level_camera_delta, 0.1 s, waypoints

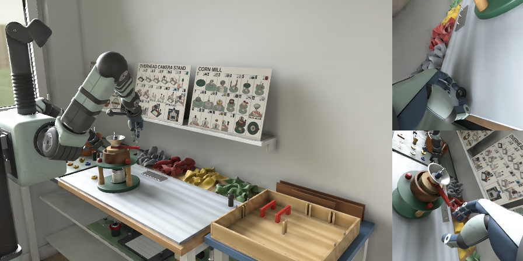R -261 374 1350, 0 100 0, 2 0 100, 39, tips 13 13 105, 20 65 106, 5 65 105, -8 34 55. L -495 647 1750, 0 100 0, -100 0 -4, 10, tips 14 -23 90, 15 -54 91, 5 -38 53, -8 -36 47. Base. Camera 657, 0 25 97, 100 1 0

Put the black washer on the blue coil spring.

R500500500500500500499t500500500i500500500m500499500r500500499 L500501500500500499490t500498499i501505498m500500500r500500500 B500500500
